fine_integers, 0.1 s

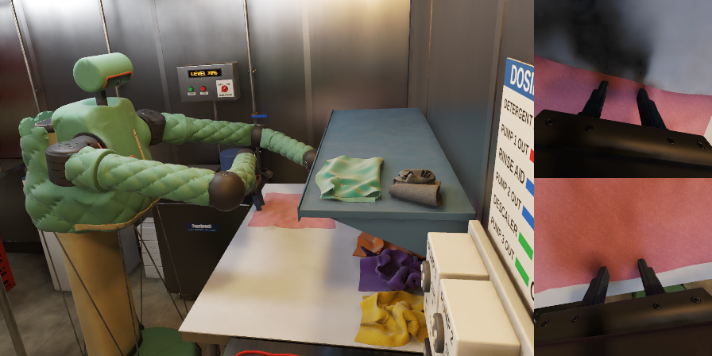R 550 246 915, 21 2 -98, 8 -100 0, 46. L 848 268 916, 31 2 -95, 8 -100 0, 46. Base. Camera 1104 -1336 1646, -29 89 -34, 96 28 -8
55050,24599,91501,-31134,-1216,-3252,4600,84755,26804,91558,-30901,-1234,-4882,4600,0,0,0

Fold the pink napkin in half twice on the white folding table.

55093,24600,91160,-31139,-1220,-3248,3800,84797,26812,91287,-30912,-1236,-4870,3800,1,1,-2
